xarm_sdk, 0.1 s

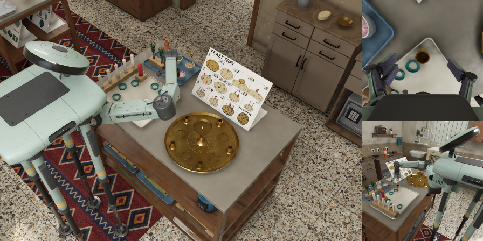R 716 -49 876, 1 1 -100, -62 -79 -1, 112. Base. Camera -315 -1086 2377, 46 43 -78, 69 -73 1
arm.set_servo_cartesian([715.9, -48.5, 875.9, -179.5, -0.1, -38.1])
arm.set_gripper_position(791)
base.move(0.0, 0.0, 0.0)

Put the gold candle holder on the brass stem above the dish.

arm.set_servo_cartesian([715.9, -48.5, 856.9, -180.1, 0.0, -38.1])
arm.set_gripper_position(507)
base.move(0.0, -0.1, 0.0)
